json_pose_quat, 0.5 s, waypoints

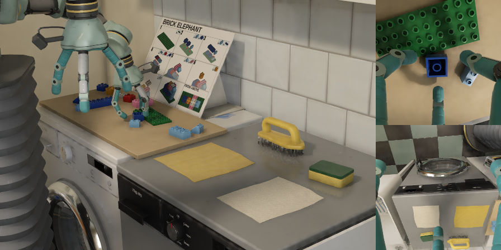R 400 -377 318, 0 0 -100, 0 100 0, 142, tips 0 -82 147, 71 41 147, -71 41 147. L 454 316 51, 20 3 -98, 64 -77 10, 67, tips 0 41 147, 36 -20 147, -36 -21 147. Base. Camera 554 -1562 664, 3 94 -34, 100 -4 -3
{"right": {"position": [0.400, -0.377, 0.318], "rotation": [0.000, -0.001, -1.000, -0.001], "gripper": 0.142, "thumb": [0.000, -0.082, 0.147], "index": [0.071, 0.041, 0.147], "middle": [-0.071, 0.041, 0.147]}, "left": {"position": [0.454, 0.316, 0.051], "rotation": [0.019, 0.934, 0.342, 0.098], "gripper": 0.067, "thumb": [0.000, 0.041, 0.147], "index": [0.036, -0.020, 0.147], "middle": [-0.036, -0.021, 0.147]}, "base": [0.000, 0.000, 0.000]}

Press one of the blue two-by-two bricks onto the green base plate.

{"left": {"position": [0.443, 0.315, 0.089], "index": [0.035, -0.020, 0.147], "middle": [-0.036, -0.020, 0.146]}}
